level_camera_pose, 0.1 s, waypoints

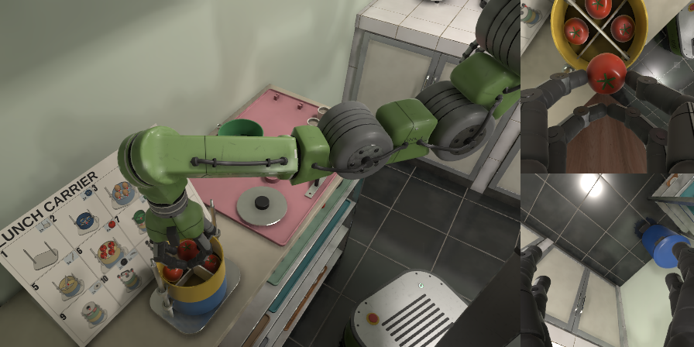R 726 657 1130, 0 100 0, -99 0 -12, 126, tips 18 -74 147, 18 74 147, -18 74 147, -18 -74 147. L -133 629 397, 5 100 1, 99 -5 12, 34, tips 19 24 147, 18 -26 147, -18 -7 142, -18 7 142. Base. Camera 859, 0 72 69, 100 0 0
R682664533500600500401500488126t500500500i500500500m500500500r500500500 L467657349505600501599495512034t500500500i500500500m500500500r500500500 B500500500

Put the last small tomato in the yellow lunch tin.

R682664533500600500401499488126 L466667348504600500599496509020t500486495i500523492m500502499r500498499 B501500500
